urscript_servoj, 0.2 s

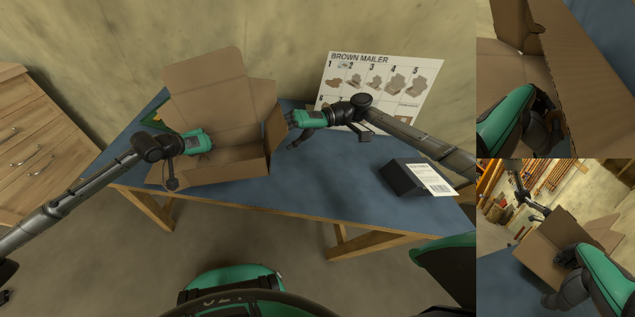R joints 48 67 -46 92 141 -67 -85, 471 -209 923, 5 53 -85, 6 84 53, 63, tips 15 8 125, 21 86 125, 4 87 126, -13 87 122, -27 85 110. L joints 45 42 -53 109 49 -43 -35, 534 42 848, 55 -4 -83, -17 97 -16, 0, tips 17 -35 106, 19 -51 108, 7 -46 60, -10 -43 56, -22 -42 50. Torso joints 231. Base. Head -9 43. Camera 137 -12 1277, 62 -11 -77, -15 -99 2
servoj([0.8341, 1.1610, -0.8037, 1.6094, 2.4545, -1.1661, -1.4776]) # right
rq_move(87) # right
set_thumb([0.015, 0.008, 0.125]) # right
set_index([0.021, 0.086, 0.125]) # right
set_middle([0.004, 0.087, 0.126]) # right
set_ring([-0.013, 0.087, 0.122]) # right
set_little([-0.027, 0.085, 0.110]) # right
servoj([0.7844, 0.7294, -0.9236, 1.9104, 0.8625, -0.7521, -0.6050]) # left
rq_move(255) # left
set_thumb([0.017, -0.035, 0.106]) # left
set_index([0.019, -0.051, 0.108]) # left
set_middle([0.007, -0.046, 0.060]) # left
set_ring([-0.010, -0.043, 0.056]) # left
set_little([-0.022, -0.042, 0.050]) # left
set_torso([0.231])
set_base([0.000, 0.000, 0.0000])
set_head([-0.1497, 0.7500])

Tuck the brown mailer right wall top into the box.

servoj([0.8313, 1.0779, -0.8317, 1.5892, 2.4042, -1.1274, -1.4730]) # right
rq_move(74) # right
set_thumb([0.015, 0.007, 0.125]) # right
set_index([0.021, 0.087, 0.125]) # right
set_middle([0.003, 0.093, 0.125]) # right
set_ring([-0.013, 0.088, 0.122]) # right
set_little([-0.028, 0.088, 0.109]) # right
servoj([0.7763, 0.7114, -0.9472, 1.8778, 0.8656, -0.7392, -0.6244]) # left
set_thumb([0.020, -0.056, 0.093]) # left
set_index([0.024, -0.032, 0.092]) # left
set_middle([0.007, -0.045, 0.063]) # left
set_little([-0.022, -0.042, 0.051]) # left
set_torso([0.230])
set_base([0.000, 0.000, -0.0013])
